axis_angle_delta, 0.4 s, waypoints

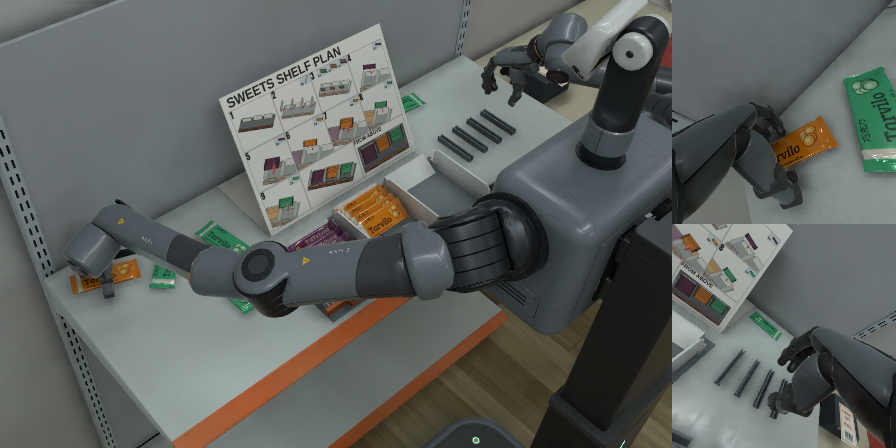R 469 -375 154, 0 0 -100, 100 0 0, 42, tips 17 17 124, 26 76 125, 6 76 125, -13 40 67. L 688 511 4, 0 0 -100, -98 21 -1, 35, tips 18 -11 112, 27 -81 113, 6 -44 75, -13 -40 66. Base. Camera -307 838 1194, 50 -47 -73, -66 -75 3

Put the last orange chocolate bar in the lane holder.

right position: 0.0 0.0 0.0; gripper: 4.2; thumb: 0.0 0.0 0.0; index: 0.1 0.0 0.0; middle: 0.0 0.0 0.0; ring: 0.0 0.0 -0.1
left position: -0.1 0.0 -0.3; rotation: 0.73 0.36 0.58 0.1; gripper: 3.1; thumb: 0.0 -0.3 -0.4; index: 0.0 0.3 -0.4; middle: 0.0 0.0 0.0; ring: 0.0 0.0 -0.1
base: 0.0 0.0 0.0
